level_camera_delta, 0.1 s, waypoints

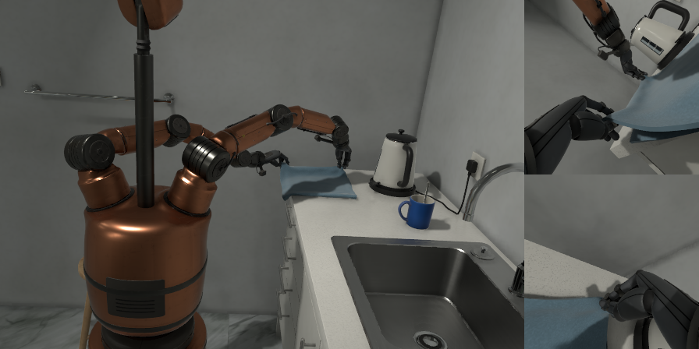R 373 631 1829, 0 100 0, 58 0 82, 0, tips 11 36 103, 17 36 103, 2 44 107, -10 38 102. L 137 648 1812, 58 71 40, -59 70 -40, 0, tips 15 -49 100, 18 -58 105, 4 -32 102, -11 -42 103. Camera 1590, 3 35 93, 100 -7 0

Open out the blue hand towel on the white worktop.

R500495498500500500500t507530480i498485491m502487492r500501500 L500495499t502480485i499522492m500504498r500500500
